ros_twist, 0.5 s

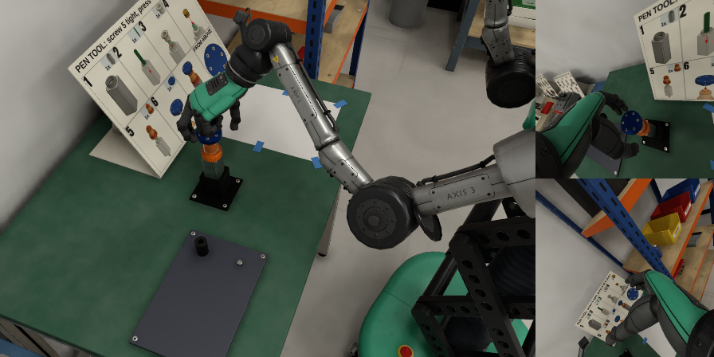R 508 -31 447, 61 74 -29, 70 -67 -24, 96, tips 15 -12 123, 21 106 124, 4 106 125, -13 107 122, -28 104 102. L 579 317 195, 1 -1 -100, -58 -82 0, 64, tips 15 -7 124, 24 -86 125, 6 -86 125, -10 -42 64, -21 -39 59. Base. Camera 108 764 841, 38 -50 -78, -79 -61 0

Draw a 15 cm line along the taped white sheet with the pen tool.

right_twist: {linear: {x: 0.000, y: 0.000, z: 0.000}, angular: {x: 0.00, y: 0.00, z: 0.00}}
right_gripper: {position: 0.096}
right_thumb: {thumb_x: 0.000, thumb_y: 0.000, thumb_z: 0.000}
right_index: {index_x: 0.000, index_y: 0.000, index_z: 0.000}
right_middle: {middle_x: 0.000, middle_y: 0.000, middle_z: 0.000}
right_ring: {ring_x: 0.000, ring_y: 0.000, ring_z: 0.000}
right_little: {little_x: 0.000, little_y: 0.000, little_z: 0.000}
left_twist: {linear: {x: -0.080, y: -0.021, z: -0.021}, angular: {x: -0.12, y: -0.68, z: 0.75}}
left_gripper: {position: 0.064}
left_thumb: {thumb_x: 0.000, thumb_y: 0.000, thumb_z: 0.000}
left_index: {index_x: 0.000, index_y: 0.000, index_z: 0.000}
left_middle: {middle_x: 0.000, middle_y: 0.000, middle_z: 0.000}
left_ring: {ring_x: 0.000, ring_y: 0.002, ring_z: 0.002}
left_little: {little_x: 0.000, little_y: 0.000, little_z: 0.000}
cmd_vel: {linear: {x: 0.000, y: 0.000}, angular: {z: 0.000}}
